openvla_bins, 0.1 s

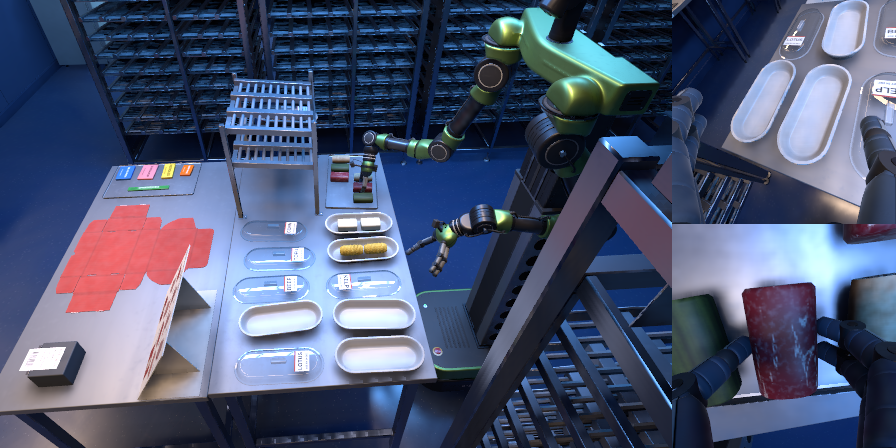R 131 -185 2003, -14 69 71, 7 -70 71, 51, tips 0 -34 145, 12 34 147, -12 33 147. L 282 121 1354, -70 72 -2, -38 -35 86, 126, tips 0 75 145, 12 -74 147, -12 -74 147. Base. Camera 1289, 0 -72 -69

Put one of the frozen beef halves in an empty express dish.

128 123 123 128 128 128 72 128 128 128 128 128 128 128 128 128 128 128 128 128 128 128 255 128 128 128 128 128 128 128 128 128 128 128 128
